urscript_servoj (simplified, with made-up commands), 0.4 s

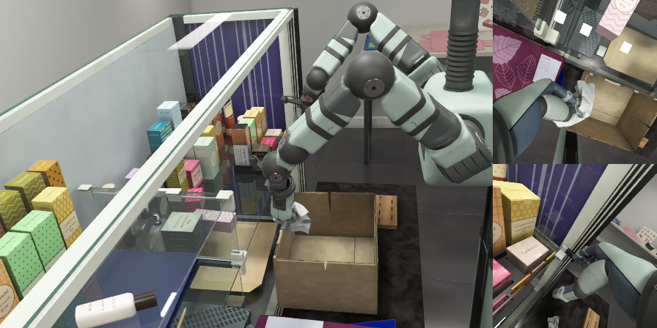R joints 137 21 23 112 67 2 74, 505 -352 386, 32 -1 -95, 4 -100 3, 65, tips 13 0 105, 17 78 106, 3 79 106, -11 78 102. L joints 144 16 0 107 -10 -40 69, 466 165 389, -20 -82 -53, -24 -48 84, 0, tips 7 -40 102, 18 -38 104, 3 -47 109, -10 -38 103. Torso joints 822. Base. Camera 269 1230 1093, 24 -85 -46, -97 -21 -11
right: servoj([2.3993, 0.3692, 0.4054, 1.9517, 1.1722, 0.0365, 1.2856])
right: rq_move(48)
right: set_thumb([0.013, 0.000, 0.105])
right: set_index([0.017, 0.078, 0.106])
right: set_middle([0.003, 0.079, 0.106])
right: set_ring([-0.011, 0.078, 0.102])
left: servoj([2.5127, 0.2853, 0.0010, 1.8695, -0.1819, -0.6946, 1.1985])
left: rq_move(255)
left: set_thumb([0.007, -0.040, 0.102])
left: set_index([0.018, -0.038, 0.104])
left: set_middle([0.003, -0.047, 0.109])
left: set_ring([-0.010, -0.038, 0.103])
set_torso([0.822])
set_base([0.000, 0.000, 0.0000])

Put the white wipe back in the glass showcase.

right: servoj([2.5414, 0.4921, 0.3784, 2.2908, 1.1550, 0.1974, 1.0960])
right: set_middle([0.003, 0.078, 0.106])
right: set_ring([-0.011, 0.078, 0.103])
left: servoj([2.5905, 0.0696, 0.0248, 1.9026, -0.2104, -0.4705, 0.8520])
left: set_thumb([0.016, -0.064, 0.089])
left: set_index([0.015, -0.024, 0.096])
left: set_middle([0.004, -0.029, 0.099])
left: set_ring([-0.010, -0.038, 0.102])
